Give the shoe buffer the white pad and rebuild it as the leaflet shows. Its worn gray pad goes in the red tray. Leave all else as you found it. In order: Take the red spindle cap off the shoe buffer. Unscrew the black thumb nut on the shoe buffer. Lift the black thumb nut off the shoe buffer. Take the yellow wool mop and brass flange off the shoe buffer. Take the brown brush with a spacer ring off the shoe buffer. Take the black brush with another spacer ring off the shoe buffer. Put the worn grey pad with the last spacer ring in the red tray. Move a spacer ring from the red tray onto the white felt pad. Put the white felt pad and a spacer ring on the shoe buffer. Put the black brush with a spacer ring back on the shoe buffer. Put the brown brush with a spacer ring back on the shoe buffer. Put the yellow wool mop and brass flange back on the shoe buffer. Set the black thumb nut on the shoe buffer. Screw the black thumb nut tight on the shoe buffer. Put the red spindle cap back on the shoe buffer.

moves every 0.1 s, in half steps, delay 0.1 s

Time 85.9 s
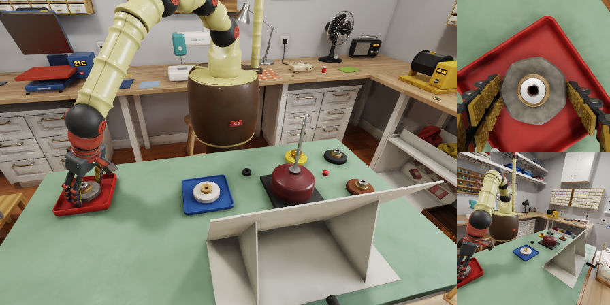C535 R390628385462592510533503595082e451503455

hold
R501496504500500500518
hold
hold
hold
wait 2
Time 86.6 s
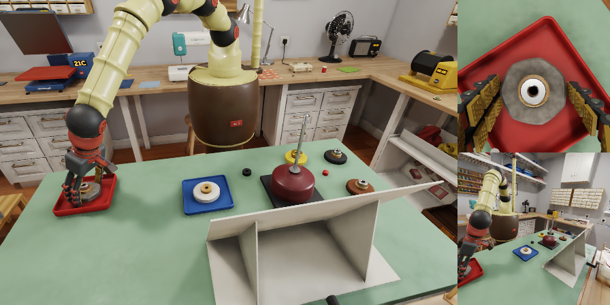C535 R390628385462592510533503595086e451503455

hold
hold
R502490502
R502478502
R500458502497500493460
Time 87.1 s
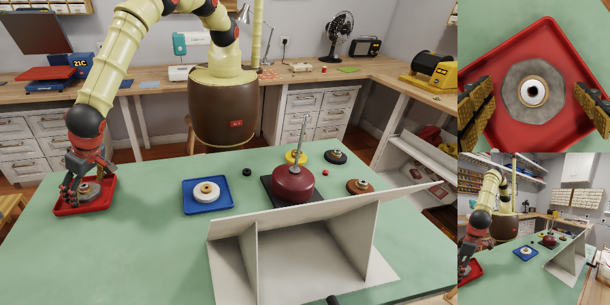C535 R390628385462592510533503595100e451502455

R500434502493500482460
R497428504488500467460
R495440503484500452500
R495466503485500450500
R496490499487500461460
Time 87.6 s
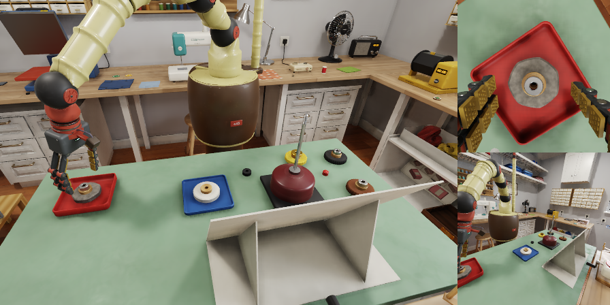C535 R389614385485599502533503594089e446493461

R500504500492500476464
hold
hold
hold
hold
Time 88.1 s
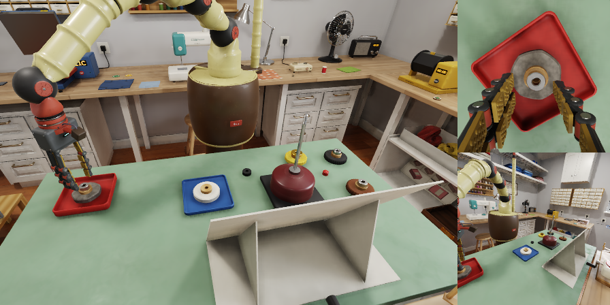C535 R389614384499600498533503594049e440495463

hold
hold
hold
hold
R503502505
R503510507
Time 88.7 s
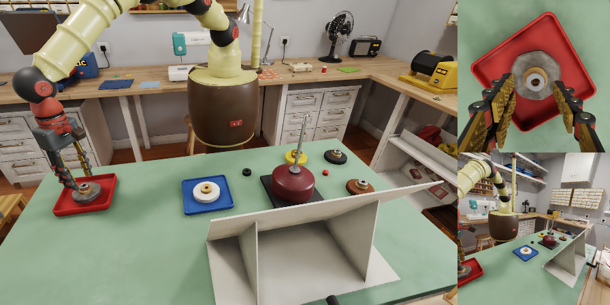C535 R389614384499600498533503594049e439495463

R501522506
R501526506
R501526506
R501516504
hold
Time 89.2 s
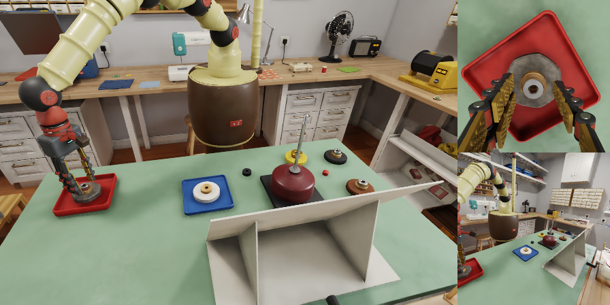C535 R389620385499600498533502594049e439498462

R502498502
R501496504500502500460
R501496504500502500460
R500496502500500500460
hold
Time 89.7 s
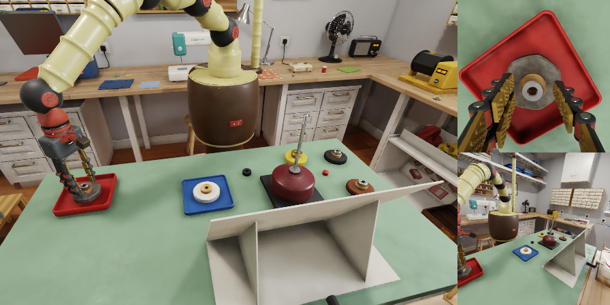C535 R389621385499600498534502594049e438499462

R502496502500500500460
R502496502500500500460
hold
hold
hold
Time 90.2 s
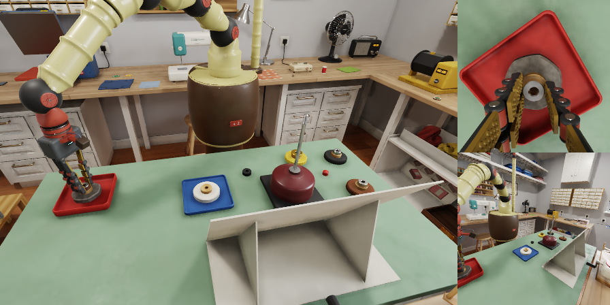C535 R389621385499600498534502594026e438499462

hold
R501494504
R501486504
R501474504
R502464502
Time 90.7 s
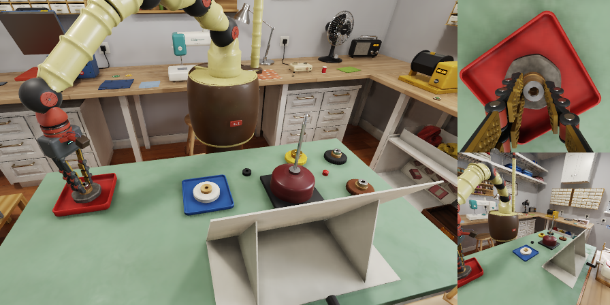C535 R389620385499600498534502594026e438499462

R502464502
R502476502
hold
R500496502
hold
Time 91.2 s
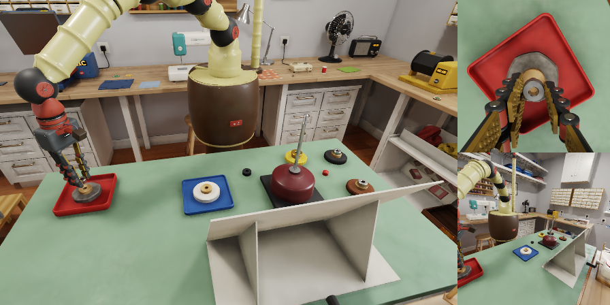C535 R389615385499600498534502594026e439496463

hold
R511494504498490502500
R526494503498478502500
R549492501500460500500
R567492500502442500500
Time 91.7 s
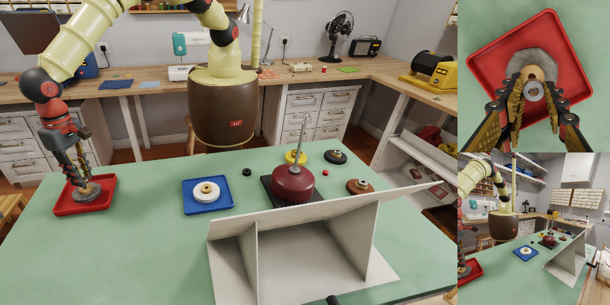C535 R392615385499600497524503597026e440494464

R581496501500430500500
R585496503500424500500
R586496506500422498500
R586492506500422498500
R589494504500422498500
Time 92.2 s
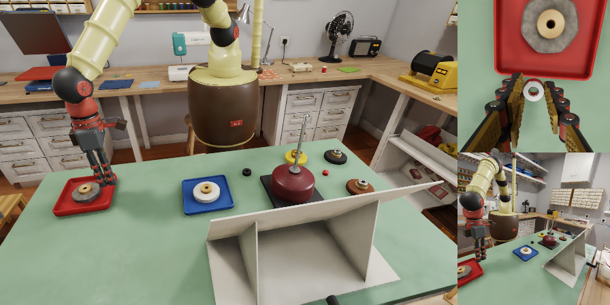C535 R412614386500600497462503593026e450486463

R591494503500420500500
R589494504500420500500
R586494506500422500500
R585492503500422498500
R585494503500422498500
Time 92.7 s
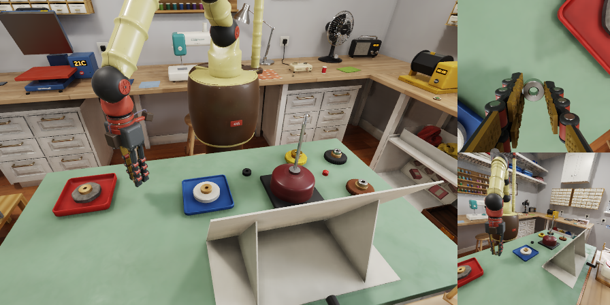C535 R434614388501600498412502548026e462480464

R585494503500422500500
R585494503500422500500
R587494504500420500500
R585496503500420498500
R585496503500422500500
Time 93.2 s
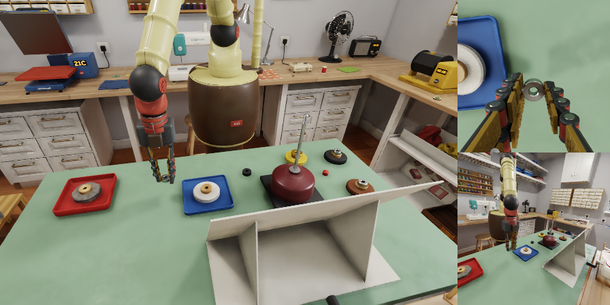C535 R455614389502600500402502480026e473476464

R583494501500422500500
R587494502500422500500
R587496504500422498500
R579502504500426498500
R562510503500436498500
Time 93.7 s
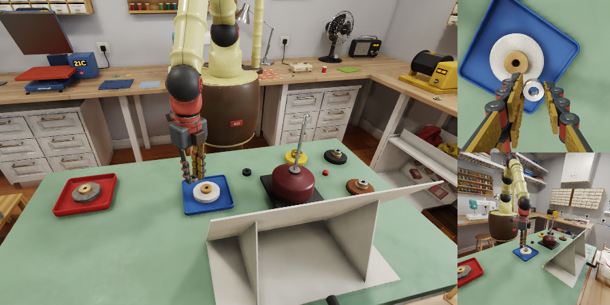C535 R475613389502600502436502423026e484473464

R540518503500458500500
R522520502
R510512502
R504502503
hold
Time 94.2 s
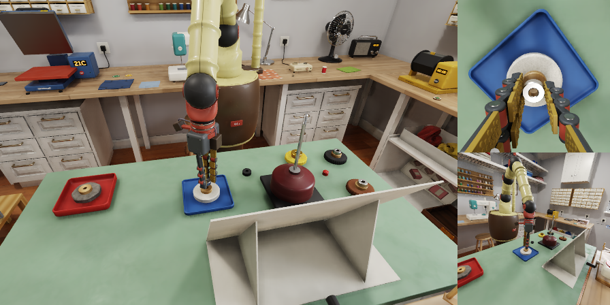C535 R482618389501600502457502410025e489475462

hold
hold
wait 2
R500498500
hold
hold
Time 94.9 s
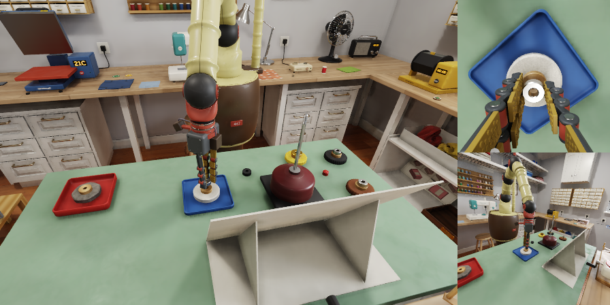C535 R482618389501600502457502410025e489476462

hold
R497502506
R495510507
R495514505
R498510502
R500504500
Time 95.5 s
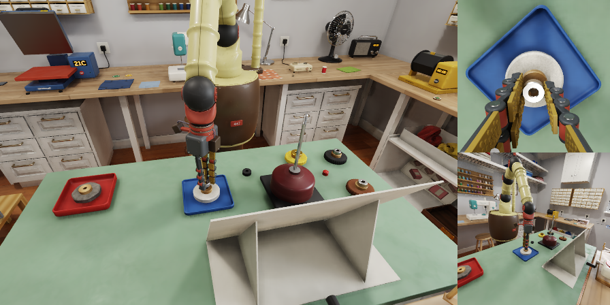C535 R481620390501600502457503410025e488477461

R502498502
hold
hold
hold
R502496502500498500519
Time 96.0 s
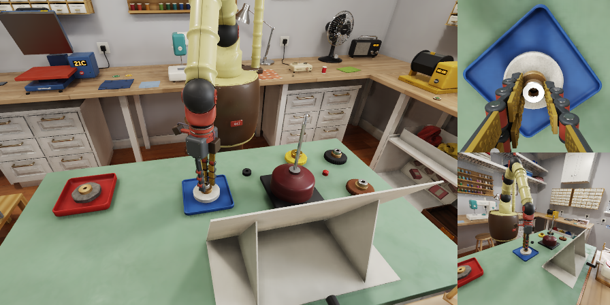C535 R481621390501600502457502410025e488477461

hold
hold
hold
hold
hold
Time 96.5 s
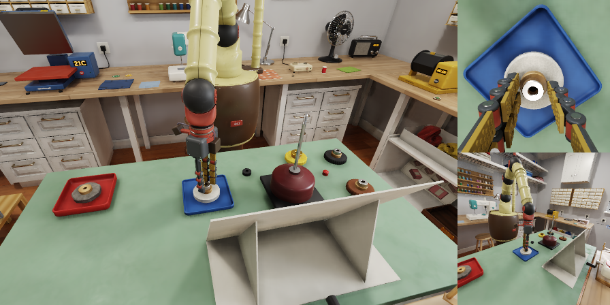C535 R481621390501600502458503409040e488477461

hold
hold
R500490502500500500540
R500478502500500502540
R502464502504500511540
R506454501513500527540
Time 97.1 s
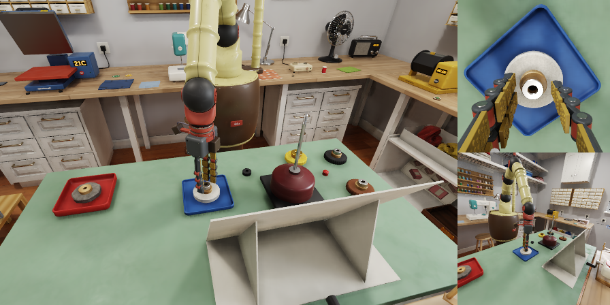C535 R481620389501600502458502409044e488477461

R511466498516500535540
R515492495514500533540
R513510496508500522540
R506508499504500511532
hold
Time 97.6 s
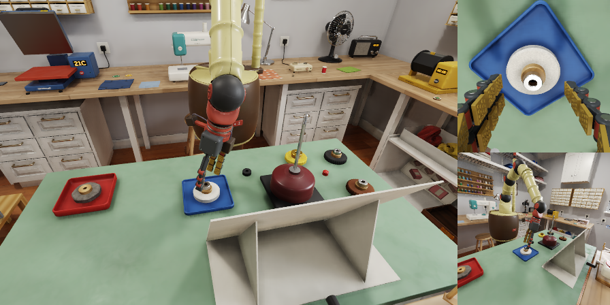C535 R484615388479597512457502410082e497479458

hold
hold
hold
hold
hold
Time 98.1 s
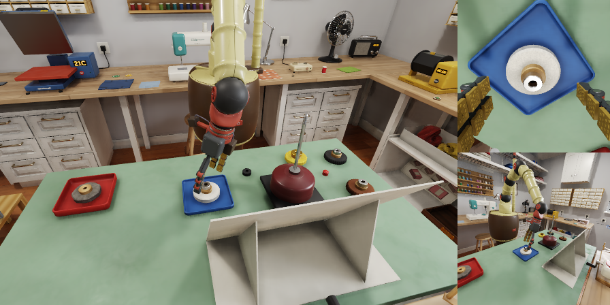C535 R484615388478597513457502410105e498480458

R500510502
R499524504
R499546504
R500556502
R500550502
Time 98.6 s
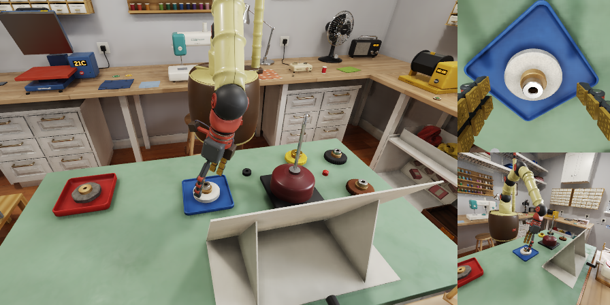C535 R484620388478597513457502410105e498483456

R500530502
R500510502498500500500
hold
hold
R502496502500500500467
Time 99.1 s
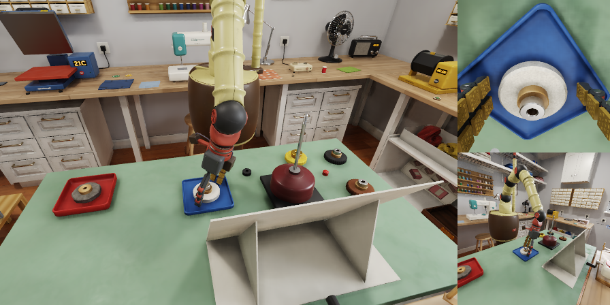C535 R483628388478597513457502410105e498488453

hold
hold
hold
hold
hold
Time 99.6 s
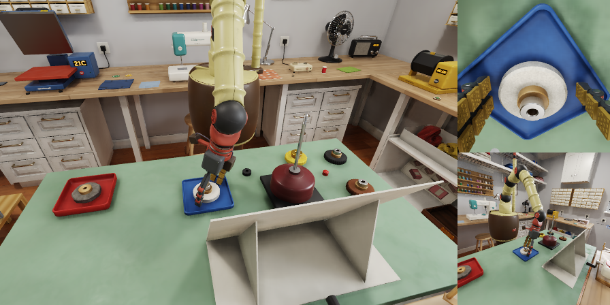C535 R484628388478597513457502410101e498488453

hold
hold
hold
hold
hold
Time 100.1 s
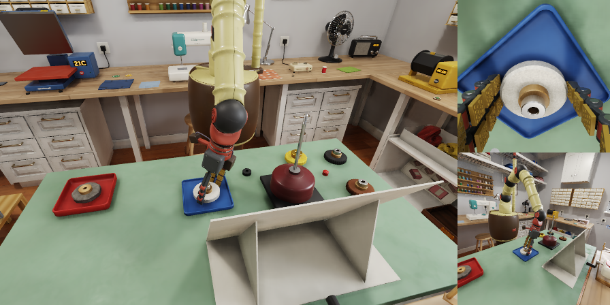C535 R484628388478597513457502410081e498488453

R498490502
R498478502
R500458502
R502442502
R502444502
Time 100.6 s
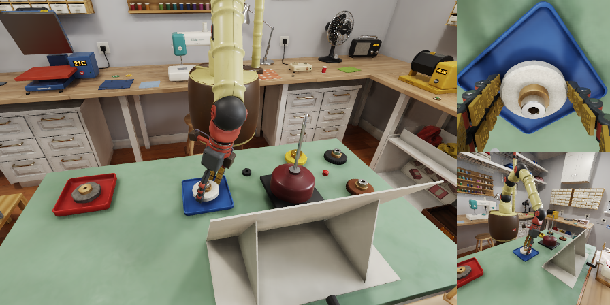C535 R483624388478597513457502410081e498485455

R502458502
R502478502
hold
hold
hold
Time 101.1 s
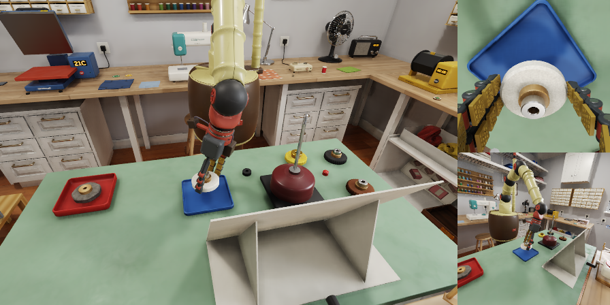C535 R484616388478597513457502410081e498480457

hold
hold
R509486504500496500500
R519472506500492500500
R535452507500484500500
R545438508500480500500
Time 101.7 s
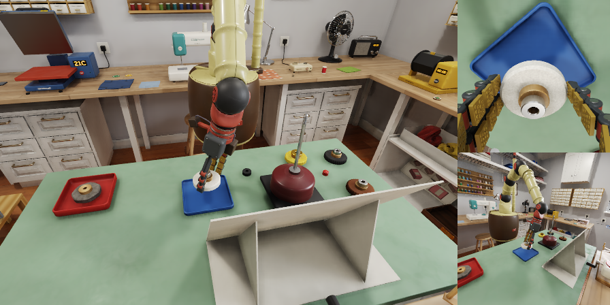C535 R485614388477597512459502409081e499479459

R553428508500478500500
R553426508500476500500
R551426507500476500500
R550424505500476500500
R552424505502476498500
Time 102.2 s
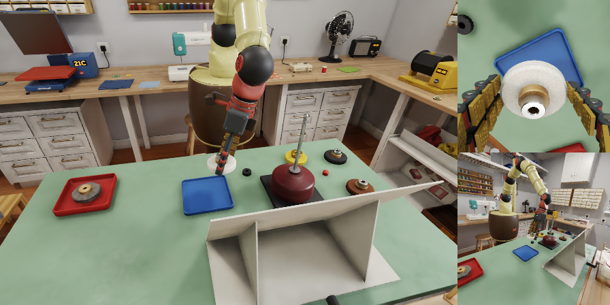C535 R497598390475597507478501402081e505468468

R552424505502476498500
R552426505500476500500
R552426507500476500500
R553426510500476500500
R551424509502476500500
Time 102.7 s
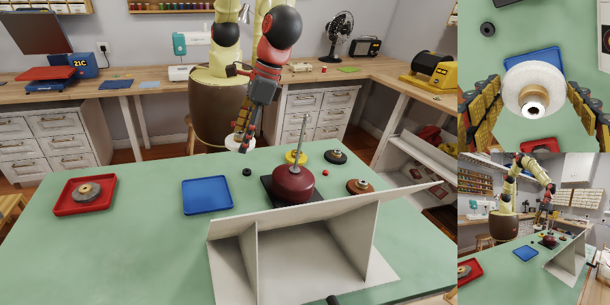C535 R510580391474597502499501400081e510458477

R550424507500476500500
R550426507500476498500
R550426507500476498500
R552426507502478500500
R556426504500478500500
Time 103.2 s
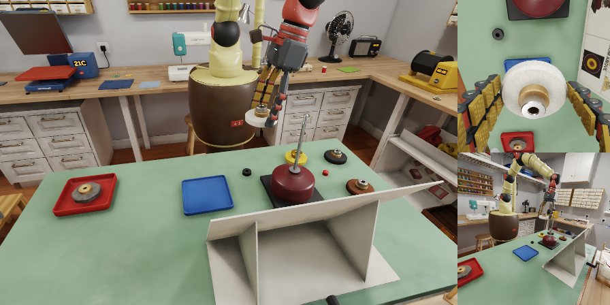C535 R523562392475597496521502402081e514451486

R562428505500478500500
R568438506500472500500
R570448507500468500500
R564476508500466500500
R553508508500466498500
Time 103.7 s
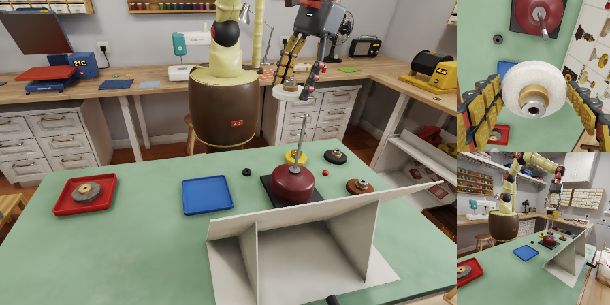C535 R539546393475596491542502409081e518447493

R542542506500470498500
R532556504500478498500
R520552504500486500500
R510536502
R501516504
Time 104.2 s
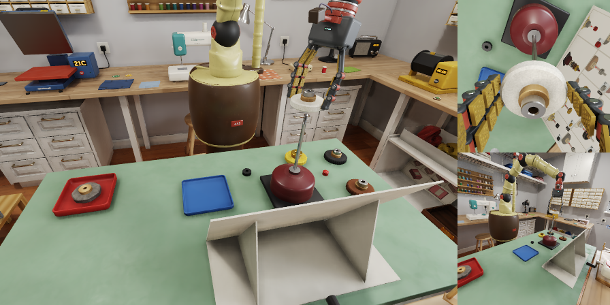C535 R550555394478597486561503421081e522449492

hold
hold
R498496502
hold
hold
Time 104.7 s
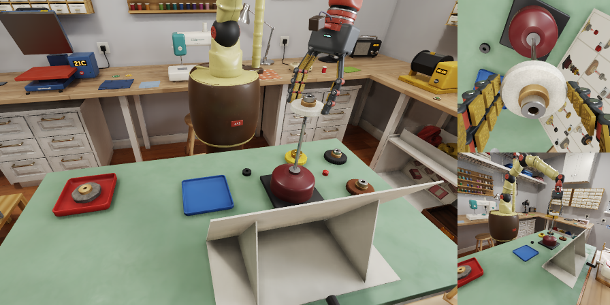C535 R550557394478597486562502422081e523450491

hold
R494496501
hold
hold
hold
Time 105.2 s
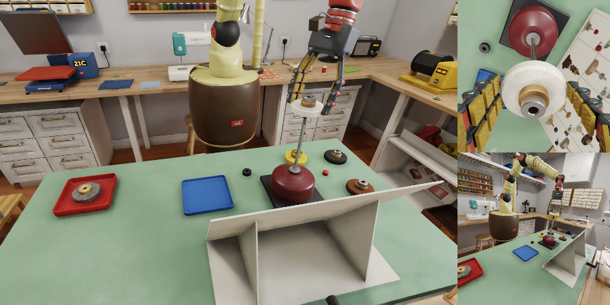C535 R550557394478597486562502422081e523450491

R498504502
R498512502
R498516502
R498514502
R498506502500498498500
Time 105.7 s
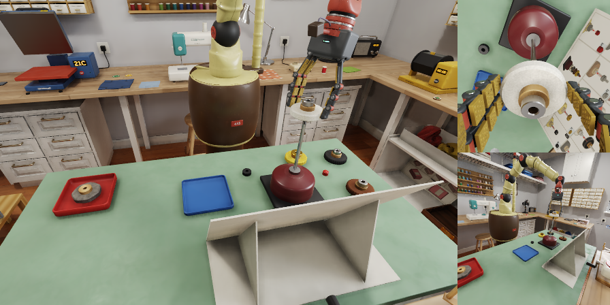C535 R550560394478597486562502421081e523451490

hold
R498496502
hold
hold
R498506502
R498516502
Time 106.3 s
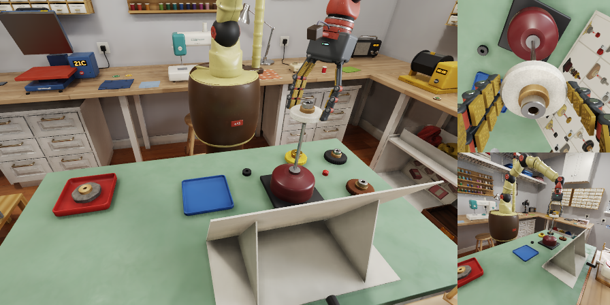C535 R550561394479597486563502422081e523451490

R498524502
R497522504
R497518504
R499512504
hold
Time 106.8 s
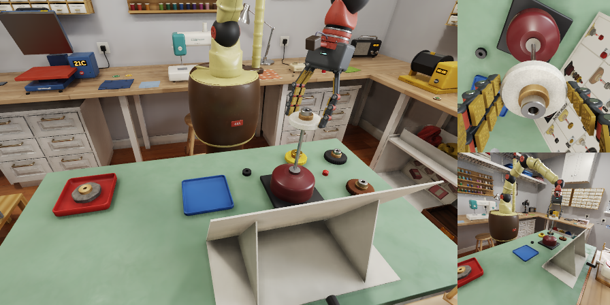C535 R551567394479597486563502422081e524453489

hold
hold
R499510504
R499526504
R497552504
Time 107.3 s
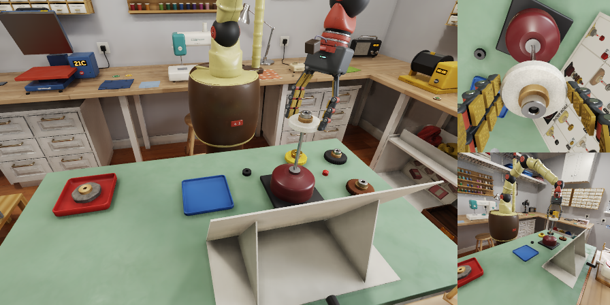C535 R551569394479597485563502422081e524453488

R495570503
R495584503
R497588504
R497588504
R495586503
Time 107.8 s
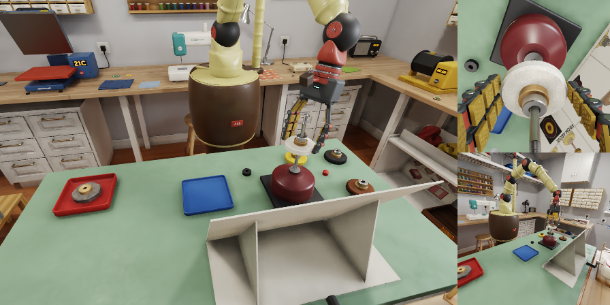C535 R551588394479597486562502422081e527460482

R497578504
R499566506
R499544504
R497526504
R497510504
